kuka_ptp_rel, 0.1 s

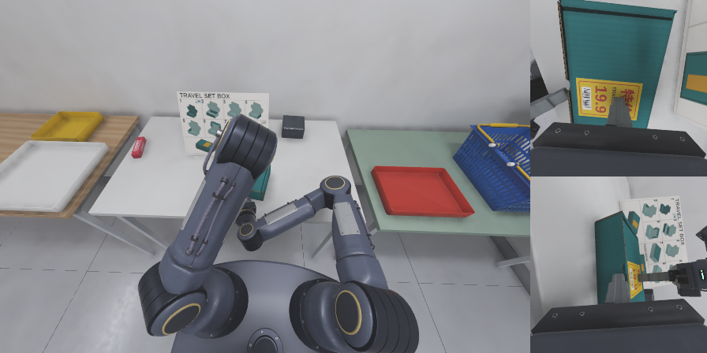R joints 3 102 53 116 2 -95 21, 428 152 62, 87 36 -34, 37 -4 93, 0. L joints -43 62 -59 85 35 58 67, 536 141 85, 0 0 -100, 99 -12 0, 0. Torso joints 507. Base. Camera 47 8 712, 59 6 -80, 10 -99 0

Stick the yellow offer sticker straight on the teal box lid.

L: PTP_REL {A1 -0.41, A2 -0.36, A3 -0.05, A4 1.00, A5 -0.02, A6 -0.49, A7 -0.21}
